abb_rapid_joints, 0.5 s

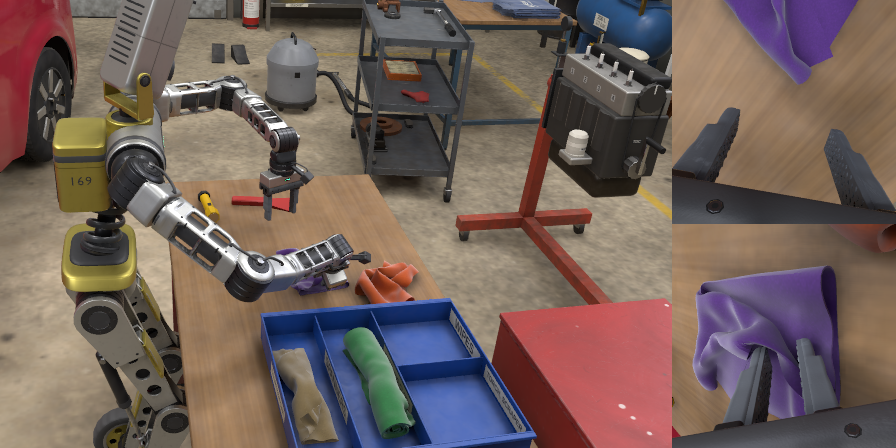R joints 55 34 -71 76 97 -57 13, 501 -72 26, 3 63 -77, 24 -75 -61, 22. L joints 86 33 -94 105 85 -85 8, 415 99 128, 0 0 -100, -90 -43 0, 70. Torso joints 431. Base. Camera 66 -1705 1130, 24 84 -49, 97 -23 7
T_ROB_R: MoveAbsJ [55.0,33.6,-71.3,75.7,96.6,-57.2,13.5], vmax, fine, tool0;
T_ROB_R: g_MoveTo 22.0;
T_ROB_L: MoveAbsJ [85.6,32.7,-93.7,104.8,85.1,-85.2,7.7], vmax, fine, tool0;
T_ROB_L: g_MoveTo 69.5;
Set_torso [430.6];
Set_base [0.0,0.0,0.0];

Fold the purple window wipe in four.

T_ROB_R: MoveAbsJ [55.9,35.9,-70.5,77.9,97.2,-59.0,13.9], vmax, fine, tool0;
T_ROB_R: g_MoveTo 28.0;
Set_base [-0.2,0.0,0.0];
